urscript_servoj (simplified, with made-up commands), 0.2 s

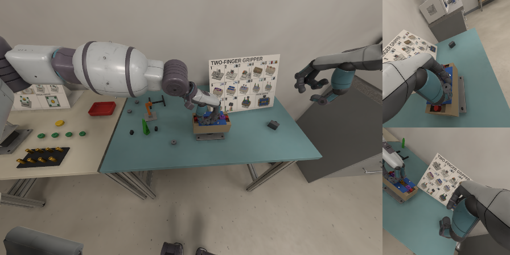R joints 124 77 -84 125 84 -67 25, 614 -297 299, 0 0 -100, 90 43 0, 13, tips 24 34 133, 26 82 135, 9 54 93. L joints 119 48 -102 123 70 -45 30, 603 15 131, -2 -5 -100, -59 81 -2, 16, tips 22 -39 153, 34 -76 154, 9 -76 154. Torso joints 458. Base. Head 11 51. Camera 202 14 560, 62 12 -77, 18 -98 0
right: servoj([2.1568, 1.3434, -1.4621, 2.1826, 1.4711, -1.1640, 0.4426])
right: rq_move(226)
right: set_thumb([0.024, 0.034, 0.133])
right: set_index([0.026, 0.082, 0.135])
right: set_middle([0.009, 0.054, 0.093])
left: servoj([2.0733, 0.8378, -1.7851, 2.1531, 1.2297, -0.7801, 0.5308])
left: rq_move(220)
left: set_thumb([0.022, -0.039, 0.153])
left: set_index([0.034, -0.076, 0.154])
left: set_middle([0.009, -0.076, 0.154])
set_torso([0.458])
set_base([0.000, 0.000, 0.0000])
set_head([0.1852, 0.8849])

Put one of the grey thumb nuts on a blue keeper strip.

right: servoj([2.1582, 1.3431, -1.4608, 2.1821, 1.4721, -1.1645, 0.4422])
right: rq_move(225)
right: set_index([0.025, 0.082, 0.135])
left: servoj([2.0743, 0.8274, -1.7839, 2.0678, 1.5604, -0.7318, 0.0215])
left: rq_move(252)
left: set_thumb([0.023, -0.058, 0.147])
left: set_index([0.033, -0.069, 0.152])
left: set_middle([0.009, -0.064, 0.150])
set_base([0.000, 0.000, -0.0001])
